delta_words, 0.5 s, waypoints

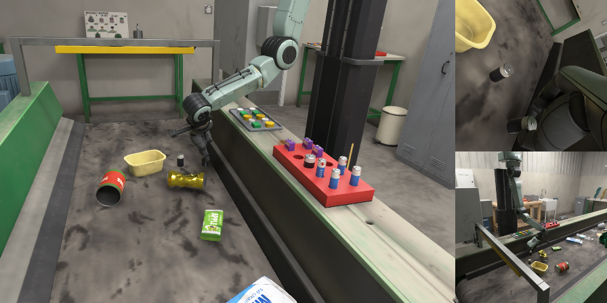R -59 518 1106, 33 94 11, -30 0 95, 9, tips 20 36 148, 21 75 150, 8 54 76, -13 51 67. Base. Camera 590, 2 41 91, 100 -5 0

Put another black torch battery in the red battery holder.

R right 7 up 38 near 23 tipnear 1 ccw 8 tipright 1 close 9t502519494i503481494m500500500r500500501 B500500500
